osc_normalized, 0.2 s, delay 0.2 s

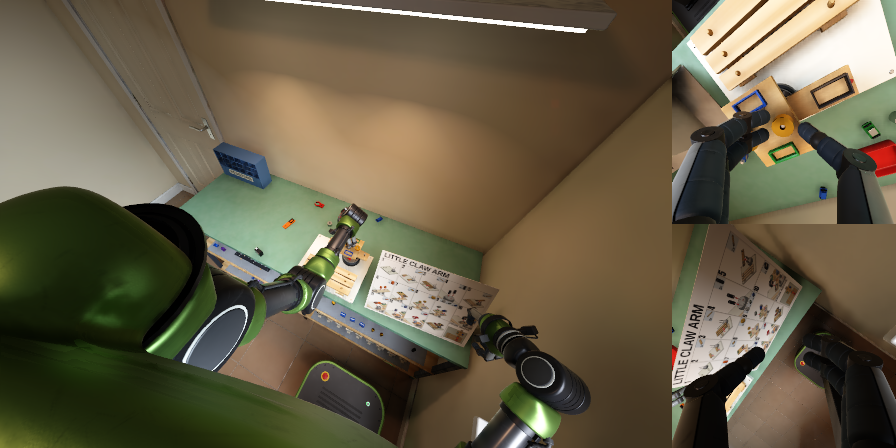R 400 -241 1151, 26 -1 -97, -75 -63 -19, 41, tips 0 -30 145, 12 28 147, -12 29 147. L 627 254 950, -7 -10 -99, 59 80 -12, 30, tips 0 24 146, 12 -23 146, -12 -23 146. Base. Camera 99 35 1824, 54 28 -79, 46 -89 0

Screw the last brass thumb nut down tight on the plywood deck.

[0.000, 0.000, 0.000, 0.000, 0.000, 0.000, 0.34, 0.000, 0.000, 0.000, 0.000, 0.000, 0.000, 0.000, 0.000, 0.000, -0.009, 0.002, 0.000, -0.013, -0.006, 0.627, 0.53, 0.000, 0.000, 0.000, 0.000, 0.000, 0.000, 0.000, 0.000, 0.000, 0.000, 0.000, 0.000]
